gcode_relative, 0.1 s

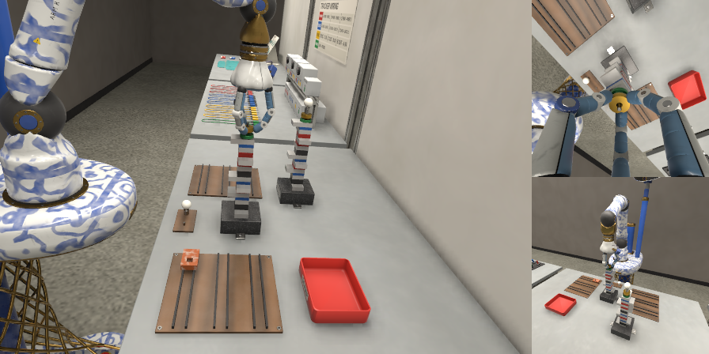R 488 66 266, 0 1 -100, 45 -89 0, 23, tips 0 -21 145, 16 9 145, -16 11 146. Base. Camera 441 -706 513, 12 89 -43, 99 -8 10

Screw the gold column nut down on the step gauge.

G91 G1 X0.0 Y0.0 Z0.0 A-0.1 B-0.2 C-12.6 S8.2
